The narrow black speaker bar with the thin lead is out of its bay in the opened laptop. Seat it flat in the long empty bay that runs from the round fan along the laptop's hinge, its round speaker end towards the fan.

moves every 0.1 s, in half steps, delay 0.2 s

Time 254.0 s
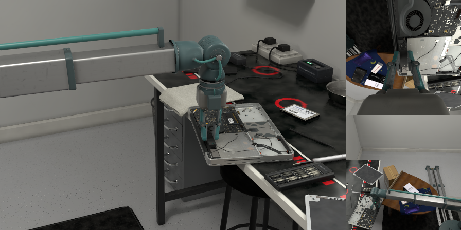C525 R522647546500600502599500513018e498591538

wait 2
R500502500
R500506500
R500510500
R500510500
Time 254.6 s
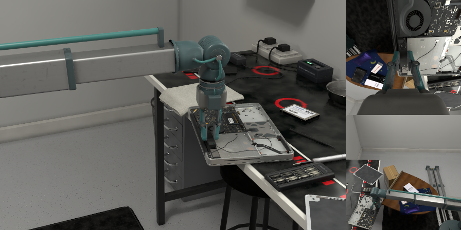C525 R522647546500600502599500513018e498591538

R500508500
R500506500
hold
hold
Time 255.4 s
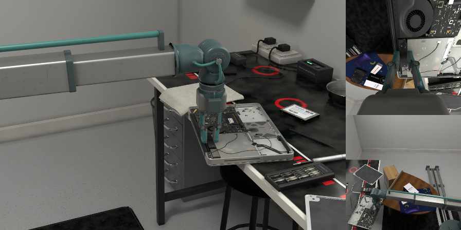C525 R522649546500600502599500513018e498593538

R500500500498500500512
hold
hold
hold
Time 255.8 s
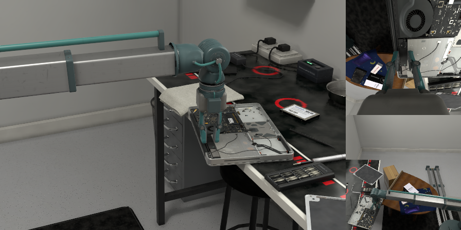C525 R522649546500600502599500513026e498593538

hold
hold
hold
hold
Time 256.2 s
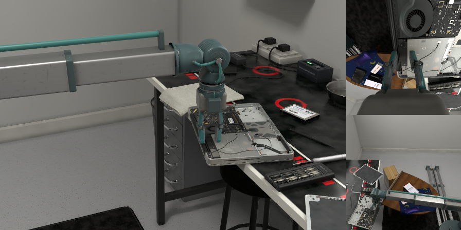C525 R522649546500600501599500513030e498593538

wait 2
R500484500500500500520
R500464496
R501436488
R502420478
R504420472
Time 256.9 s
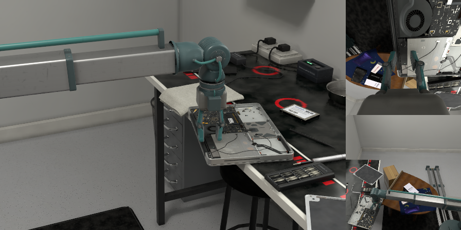C525 R522647546500600501599500513040e498591538

R504434470
R504456478
R503474486
hold
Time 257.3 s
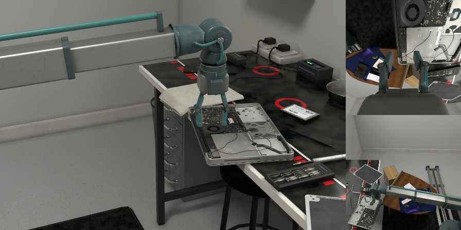C525 R523634541500600501599500513050e498579534

hold
R500500498
hold
hold
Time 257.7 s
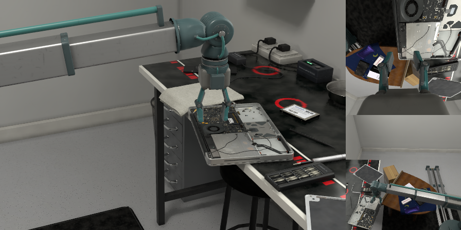C525 R523631540500600501599500513050e499576533

hold
hold
hold
hold
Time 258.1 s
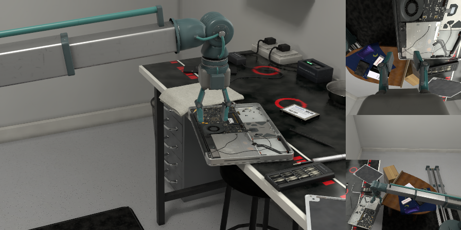C525 R523631539500600501599500513050e499576533

hold
hold
hold
hold
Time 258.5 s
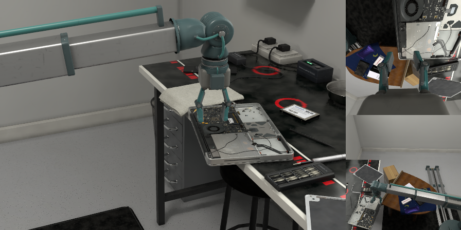C525 R523631539500600501599500513050e499576533

hold
hold
hold
hold
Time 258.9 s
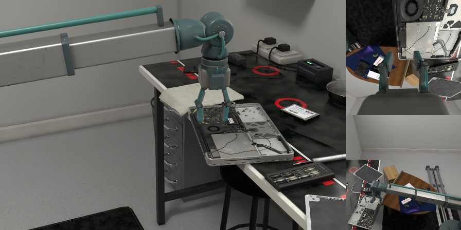C525 R523631539500600501599500513050e499576533

hold
hold
hold
hold
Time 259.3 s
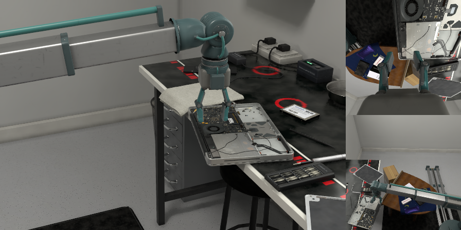C525 R523631539500600501599500513050e499576533

done
